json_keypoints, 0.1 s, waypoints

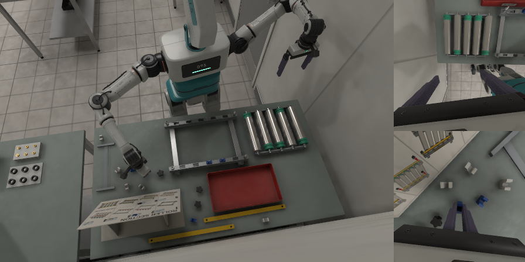R 474 -443 878, 0 0 -100, -87 -48 0, 15. L 303 428 1196, 0 0 -100, 0 -100 0, 128. Base. Camera 900 -272 2127, -41 13 -90, 32 95 -1
{"right": {"points": [473.8, -442.7, 998.1, 489.1, -434.2, 878.1, 458.5, -451.2, 878.1]}, "left": {"points": [302.7, 427.9, 1315.8, 302.8, 353.8, 1195.9, 302.7, 501.8, 1195.8]}, "base": [0.0, 0.0, 0.000]}

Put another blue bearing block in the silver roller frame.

{"right": {"points": [473.5, -442.7, 998.5, 482.5, -437.8, 878.5, 464.9, -447.7, 878.5]}}
